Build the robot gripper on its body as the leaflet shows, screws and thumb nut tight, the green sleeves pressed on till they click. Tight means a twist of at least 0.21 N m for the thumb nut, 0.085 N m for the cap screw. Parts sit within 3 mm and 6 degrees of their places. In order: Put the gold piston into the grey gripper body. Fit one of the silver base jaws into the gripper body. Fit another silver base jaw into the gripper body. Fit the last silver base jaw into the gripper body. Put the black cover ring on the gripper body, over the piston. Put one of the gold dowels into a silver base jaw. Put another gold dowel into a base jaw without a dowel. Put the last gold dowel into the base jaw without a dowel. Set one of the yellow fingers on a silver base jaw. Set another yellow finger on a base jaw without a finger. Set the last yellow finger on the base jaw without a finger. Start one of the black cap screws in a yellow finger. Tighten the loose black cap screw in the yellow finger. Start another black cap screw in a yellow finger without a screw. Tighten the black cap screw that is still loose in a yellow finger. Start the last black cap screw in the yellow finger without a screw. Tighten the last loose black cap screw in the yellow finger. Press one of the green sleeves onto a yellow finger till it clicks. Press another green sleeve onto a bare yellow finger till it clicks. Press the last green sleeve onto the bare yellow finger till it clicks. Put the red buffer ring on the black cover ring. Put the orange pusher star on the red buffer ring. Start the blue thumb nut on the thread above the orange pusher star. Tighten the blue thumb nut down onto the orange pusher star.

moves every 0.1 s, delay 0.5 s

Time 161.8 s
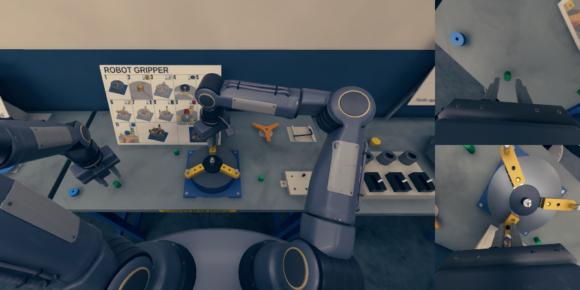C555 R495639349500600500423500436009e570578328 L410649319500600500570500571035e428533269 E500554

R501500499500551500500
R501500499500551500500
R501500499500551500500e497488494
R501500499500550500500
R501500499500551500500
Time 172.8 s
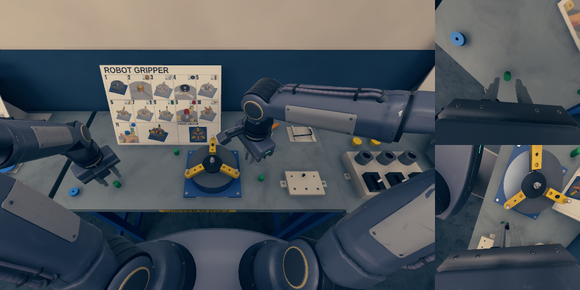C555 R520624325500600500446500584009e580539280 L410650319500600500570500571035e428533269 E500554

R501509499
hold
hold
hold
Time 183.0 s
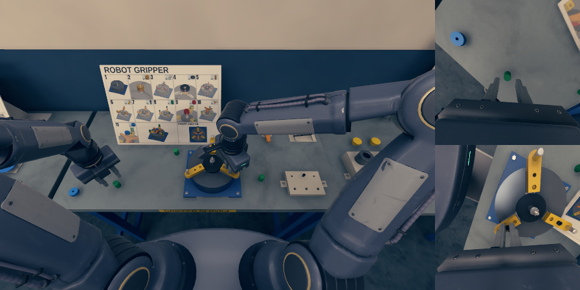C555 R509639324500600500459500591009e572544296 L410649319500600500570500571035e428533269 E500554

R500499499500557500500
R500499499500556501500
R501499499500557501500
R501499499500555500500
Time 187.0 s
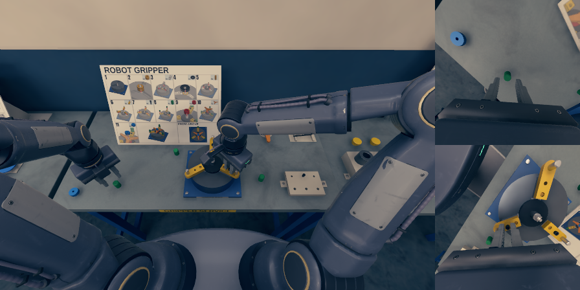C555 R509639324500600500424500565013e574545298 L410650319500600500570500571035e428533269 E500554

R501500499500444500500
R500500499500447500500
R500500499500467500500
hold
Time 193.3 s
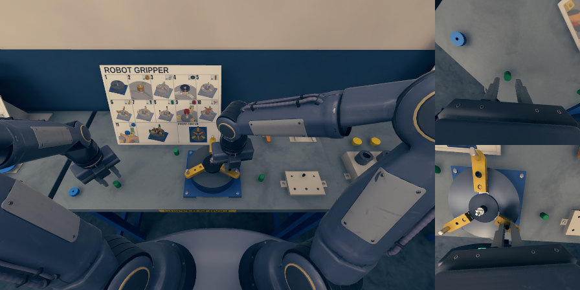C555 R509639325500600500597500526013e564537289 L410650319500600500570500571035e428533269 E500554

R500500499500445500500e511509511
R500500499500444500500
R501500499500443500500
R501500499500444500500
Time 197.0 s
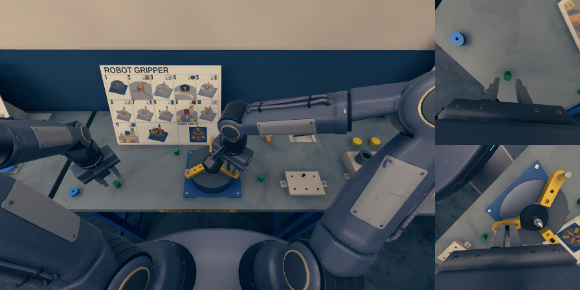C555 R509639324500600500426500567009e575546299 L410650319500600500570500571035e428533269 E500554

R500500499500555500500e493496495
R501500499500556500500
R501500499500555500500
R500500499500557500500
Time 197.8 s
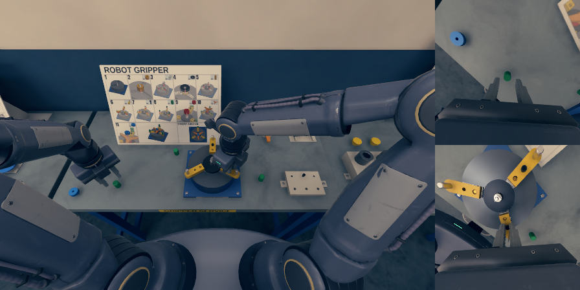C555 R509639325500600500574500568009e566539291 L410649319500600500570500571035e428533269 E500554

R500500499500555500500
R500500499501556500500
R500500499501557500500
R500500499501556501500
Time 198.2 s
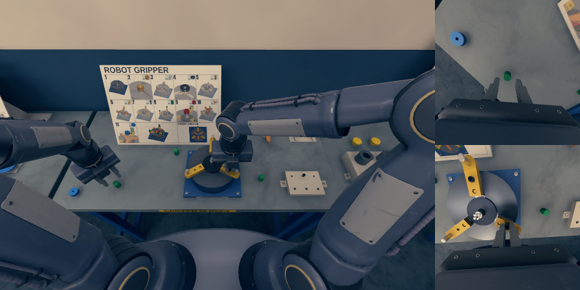C555 R509639325500600500600500491009e562537288 L410649319500600500570500571035e428533269 E500554

R500500499500556501500
R500500499500553500510e494498496
R500500499500534500504
R501500499501509500500
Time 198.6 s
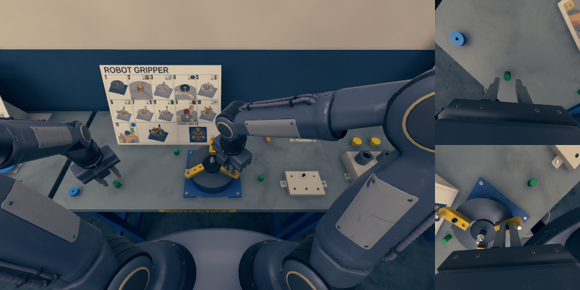C555 R509639325501600500561500421009e558535285 L410649319500600500570500571035e428533269 E500554

R501500499500480500500
R500499499500458500500
R501499500500448500500
R501499499500447500500
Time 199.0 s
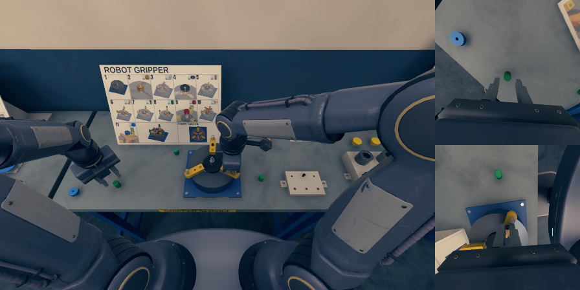C555 R509639324500600500489500401009e555534282 L411649319500600500570500571035e428533269 E500554

R501499499500447500500
R501499499500447500500
R501500499500446500500
R500500499500446500500
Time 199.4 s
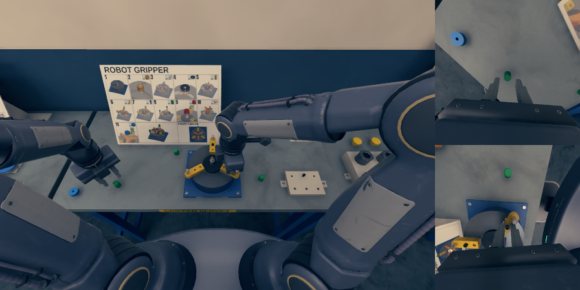C555 R509639324500600500525500403013e556534283 L411649319500600500570500571035e428533269 E500554

R500500499500447500500
R501499499500447500500
R501499499500446500500
R501500499500446499500e510506510
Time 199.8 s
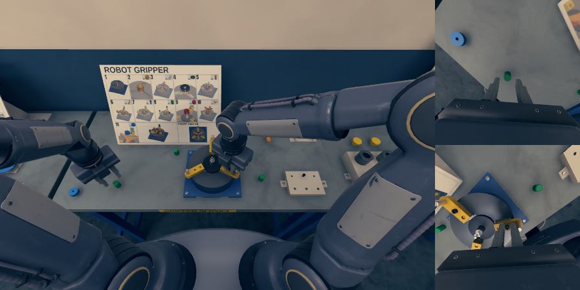C555 R509639325500600500586500450013e560535285 L411649319500600500570500571035e428533269 E500554

R500500499500446499500
R500500499500447500500
R500499499500446500500
R501499499500446500500
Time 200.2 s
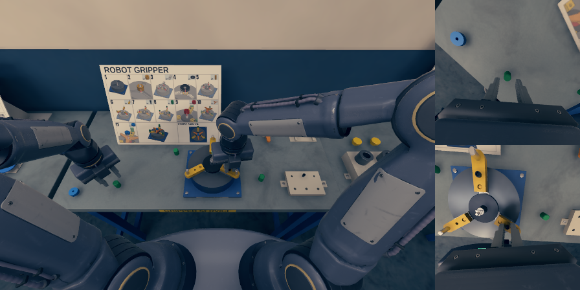C555 R509639324500600500597500525013e563537288 L411649319500600500570500571035e428533269 E500554

R501500499500447500500
R501500499500447500500
R500500499500446500500
R500499499500446500500
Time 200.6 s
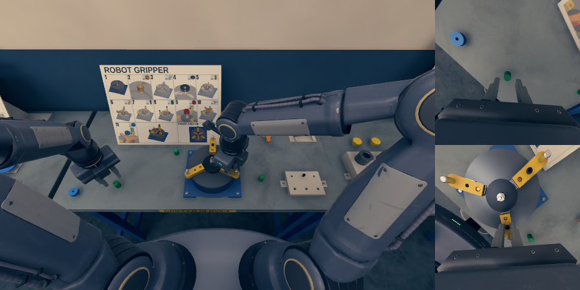C555 R509639324500600500550500587013e567539292 L411649319500600500570500571035e428533269 E500554

R500499499500446500500e510511512
R500500499500446500500
R501500499500447500500
R501500499500446500500
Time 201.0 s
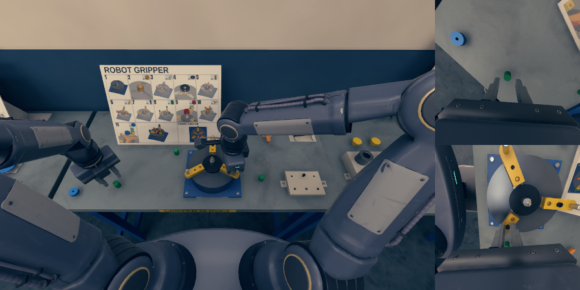C555 R509639324500600500474500597013e571542295 L410649319500600500570500571035e428533269 E500554

R501500499500447500500
R500500499501446500500
R500500499501447500500e510515513
R500500499500450500500
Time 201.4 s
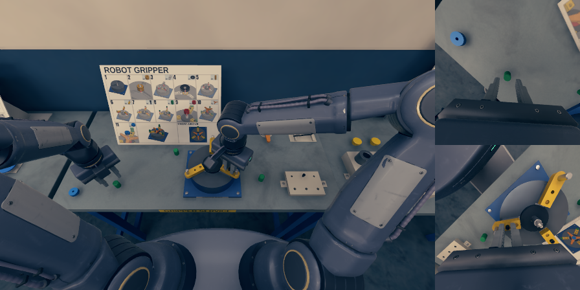C555 R509639324500600500413500549013e575546299 L410650319500600500570500571035e428533269 E500554

R501500499500469500500
hold
R500499499
R500499499500500500487
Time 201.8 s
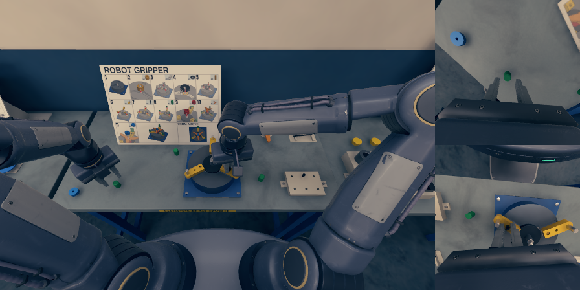C555 R509640324500600501404500473013e578551304 L410650319500600500570500571035e428533269 E500554

hold
hold
hold
hold
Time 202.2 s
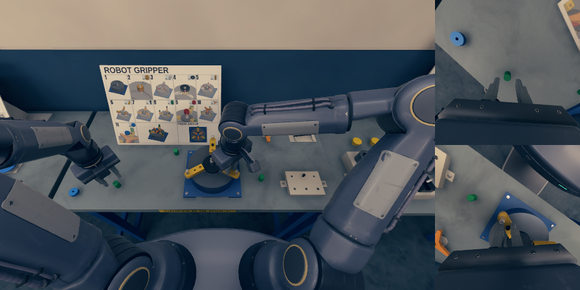C555 R509640324500600501421500439013e581555307 L410650319500600500570500571035e428533269 E500554

hold
hold
hold
R500500499500521500500
R500500499500542500500
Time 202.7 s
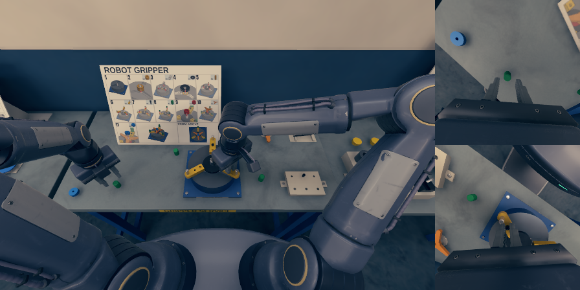C555 R509640324500600501421500439009e581555307 L410650319500600500570500571035e428533269 E500554

R500500499500551500500
R500500499500551500500
R501500499500551500500
R501500499500551501500
R501500499500550501500e493492492
R501500499500550500500
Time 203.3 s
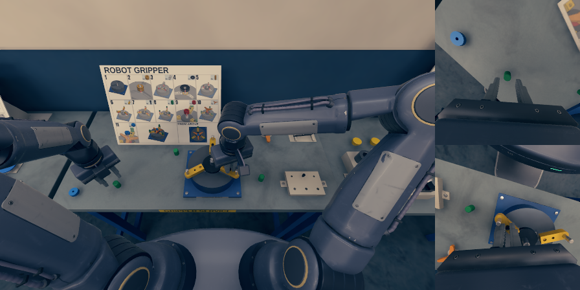C555 R509640324500600500404500473009e579553305 L410650319500600500570500571035e428533269 E500554

R501500499500551500500
R501500499500551500500
R501500499500552500500
R501500499500551500500
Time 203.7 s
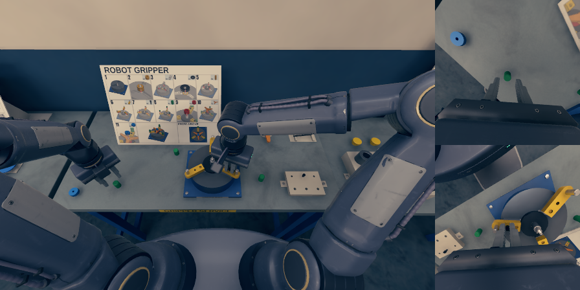C555 R509640324500600500411500546009e575547300 L411650319500600500570500571035e428533269 E500554

R501500499500551500500
R501500499500551500500
R501500499500551499500
R501500499500550499500
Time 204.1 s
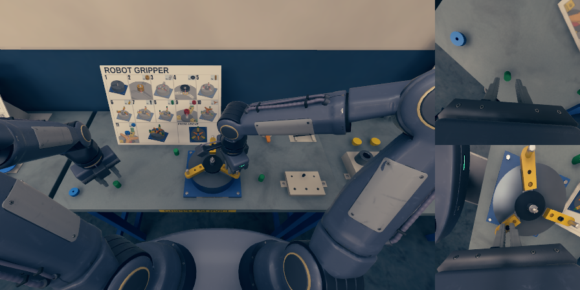C555 R509640324500600500466500594009e572543296 L411650319500600500570500571035e428533270 E500554

R501500499501550500500
R501500499501551500500e494497494
R501500499500552500500
R501500499500553500500
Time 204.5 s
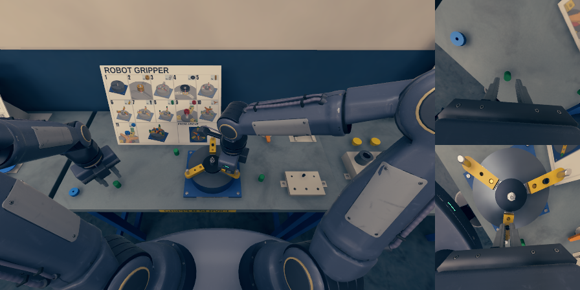C555 R509640324500600500540500591009e568540293 L411650319500600500570500571035e428533270 E500554

R501500499500553500500
R500500499500552500500
R500500499500552500500
R500500499500551500500
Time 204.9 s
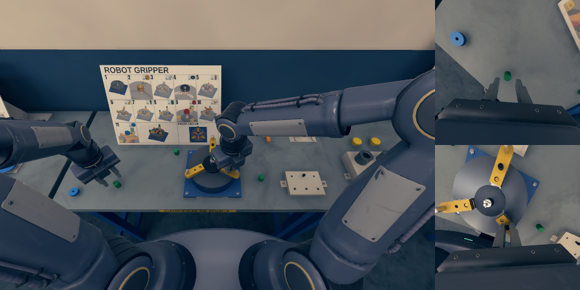C555 R509640325500600500592500540009e565538290 L411649319500600500570500571035e428533269 E500554

R500499499500485500500
hold
hold
hold
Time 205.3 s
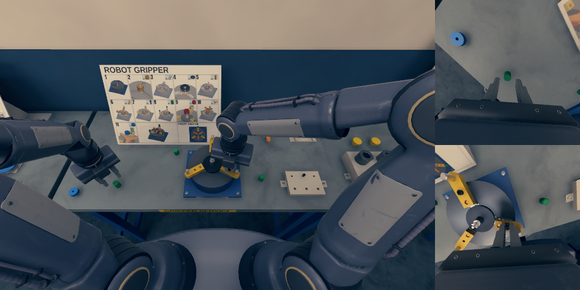C555 R509640325500600500594500466009e561536287 L410649319500600500570500571035e428533269 E500554

hold
R501499499500522501500
R500499499500544501500
R500499499500554500500
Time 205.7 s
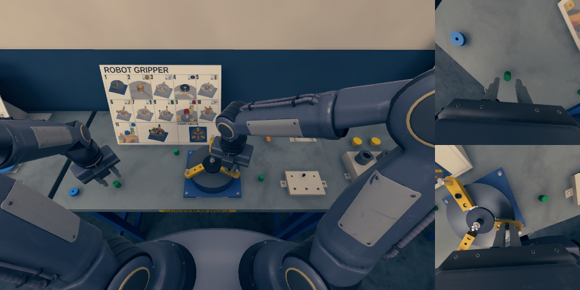C555 R509640324500600500595500469009e561536286 L410649319500600500570500571035e428533269 E500554

R500499499500555500500
R500499500501554500500
R500499500501551500510
R500499500500533500504
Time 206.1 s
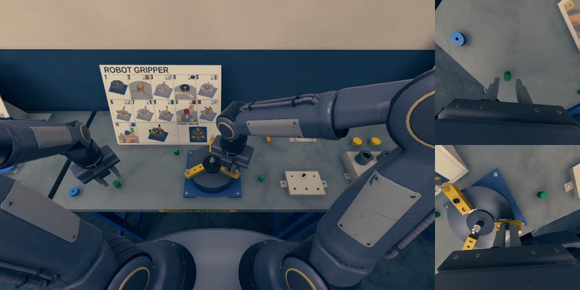C555 R509640324500600500587500450009e560536286 L411649319500600500570500571035e428533269 E500554

R501499500500513501500
hold
hold
R500500498
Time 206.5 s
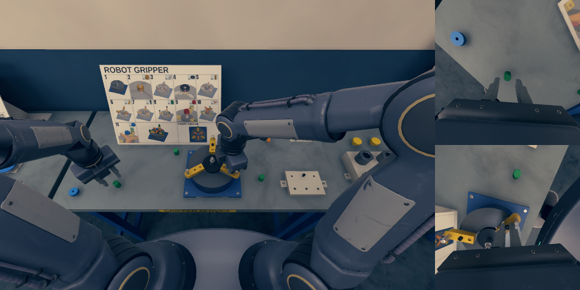C555 R509640325500600500525500403009e556534283 L410649319500600500570500571035e428533269 E500554

hold
hold
hold
R503485499500499500500
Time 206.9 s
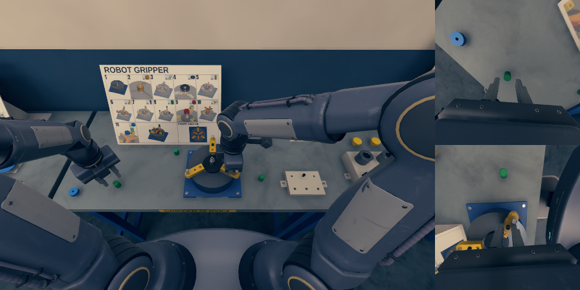C555 R509639325499600500505500400013e555534282 L410649319500600500570500571035e428533269 E500554

R508472499500496500509
R524473500500487500500
R541485501500478499500
R550498502500474499500
R552506502500472500500
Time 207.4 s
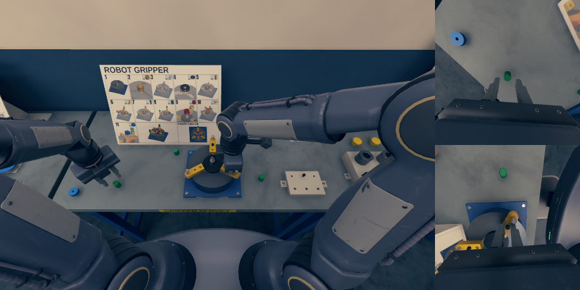C555 R509640325499600500506500400013e555534282 L411649319500600500570500571035e428533269 E500554

R553511501500472500500
R552511501500472500500
R553511502501471499500
R552511502501472499500
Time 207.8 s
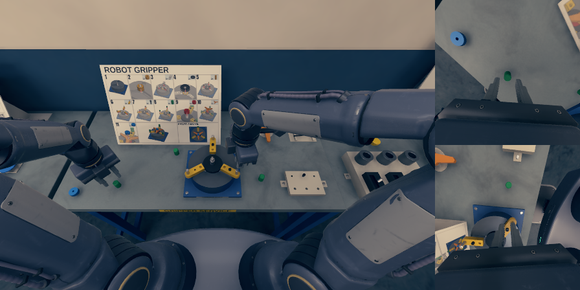C555 R518630325500600500523500403015e564533275 L411649319500600500570500571035e428533269 E500554

R553511501500471500500
R551511501500472500500
R548513502500473499500
R545515501500475499500
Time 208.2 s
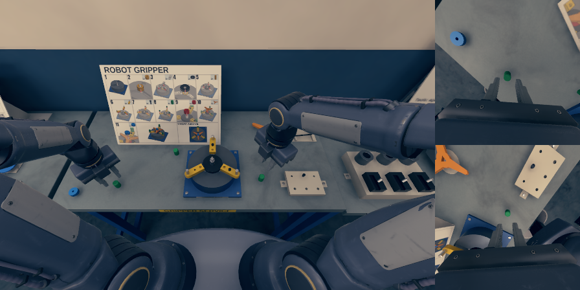C555 R541634326499600500560500420022e573533268 L410649319500600500570500571035e428533269 E500554

R530519500500484499500
R514521499501492499500
R504516499
R500508500
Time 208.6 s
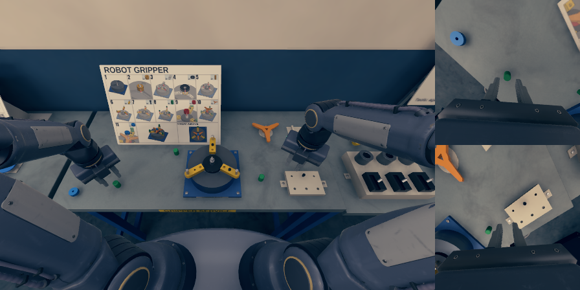C555 R562639327499600500587501451022e577534266 L410649319500600500570500571035e428533269 E500554

hold
hold
hold
R500506498
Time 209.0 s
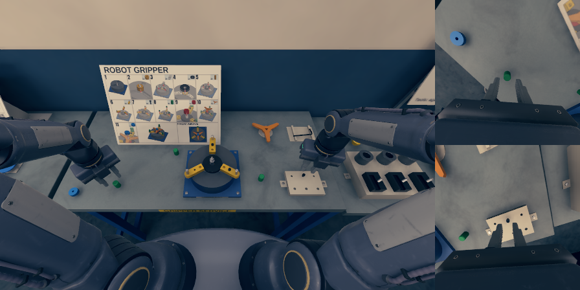C555 R576647328500600500597500474022e578535270 L410649319500600500570500571035e427533269 E500554

R499512498
R500513498
R500511498
R500506499
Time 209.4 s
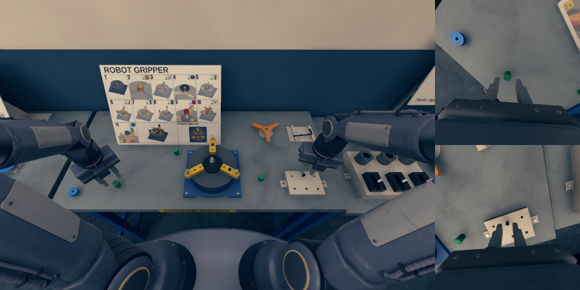C555 R576649328500600500597500475022e578536272 L410649319500600500570500571035e427533269 E500554

hold
hold
R500499499500500500478
hold
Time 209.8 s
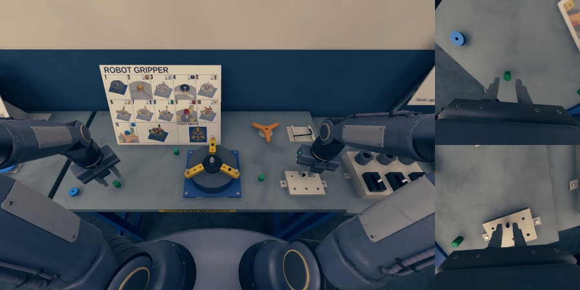C555 R576653328500600500597500475022e578536275 L410649319500600500570500571035e428533269 E500554

hold
hold
hold
hold
hold
